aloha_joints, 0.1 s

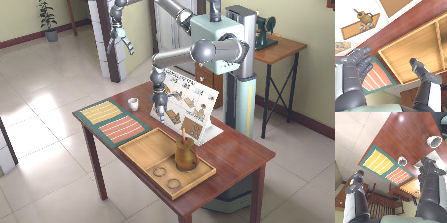R joints 149 55 -138 102 -78 34 -21, 511 -368 1079, 9 15 -98, -86 50 0, 126, tips 0 -75 145, 23 74 147, 0 74 147, -23 74 147. L joints 117 34 -122 115 -65 14 58, 476 169 900, -1 -1 -100, 35 94 -2, 87, tips 0 53 145, 23 -52 146, 0 -52 147, -23 -52 146. Torso joints 675. Base. Camera 995 1604 1883, -30 -79 -53, -91 40 -8
[2.047, 0.593, -2.134, 2.016, -1.139, 0.244, 1.004, 0.69, 0.000, 0.053, 0.145, 0.023, -0.052, 0.146, 0.000, -0.052, 0.147, -0.023, -0.052, 0.146, 2.606, 0.959, -2.410, 1.777, -1.360, 0.591, -0.359, 1.00, 0.000, -0.075, 0.145, 0.023, 0.074, 0.147, 0.000, 0.074, 0.147, -0.023, 0.074, 0.147, 0.675, 0.000, 0.000, 0.000]

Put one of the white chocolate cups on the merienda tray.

[2.048, 0.594, -2.135, 2.016, -1.139, 0.244, 1.004, 0.70, 0.000, 0.054, 0.145, 0.023, -0.052, 0.146, 0.000, -0.052, 0.147, -0.023, -0.052, 0.146, 2.606, 0.959, -2.410, 1.778, -1.360, 0.591, -0.358, 1.00, 0.000, -0.075, 0.145, 0.023, 0.074, 0.147, 0.000, 0.074, 0.147, -0.023, 0.074, 0.147, 0.675, -0.003, -0.016, -0.111]
